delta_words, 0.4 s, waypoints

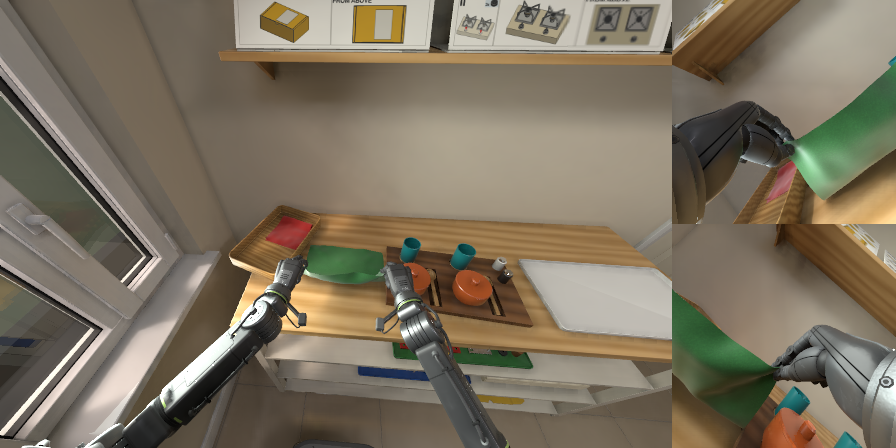R 142 536 389, -10 68 72, -10 -73 68, 0, tips 11 35 106, 20 41 105, 4 40 106, -8 36 47, -18 35 43. L -97 537 406, 20 68 71, -19 74 -65, 0, tips 13 -35 103, 19 -45 104, 4 -42 103, -9 -36 47, -18 -35 43. Base. Head 4 42. Camera 1528, 0 67 74, 100 0 0

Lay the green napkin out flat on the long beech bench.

R left 8 down 74 near 69 tipaway 1t504524491i497489495m500489493r500500500l500500500 L left 9 down 73 near 66 tipaway 1t502486494i499507497m500505498r500500500l500500500
